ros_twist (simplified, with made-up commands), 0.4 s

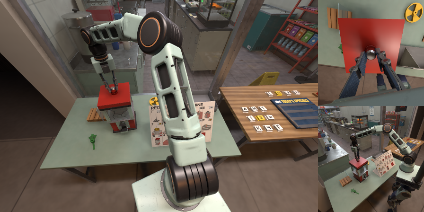R 603 136 359, 0 0 -100, 8 -100 0, 29. Base. Camera -9 104 824, 60 -26 -75, -40 -92 0

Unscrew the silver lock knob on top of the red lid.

twist: {linear: {x: 0.000, y: 0.000, z: 0.002}, angular: {x: 0.00, y: 0.01, z: -1.41}}
gripper: {position: 0.044}
cmd_vel: {linear: {x: 0.000, y: 0.000}, angular: {z: 0.000}}
